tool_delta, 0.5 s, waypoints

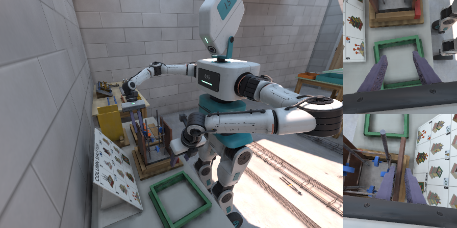R -202 469 767, 20 86 -47, -92 0 -40, 24. L 20 479 520, -20 91 37, 88 0 47, 60. Base. Camera 1439, -1 44 90, 100 3 0

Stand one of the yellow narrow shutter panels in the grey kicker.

R510515447495498509500 L500500500500500500499 B500500500
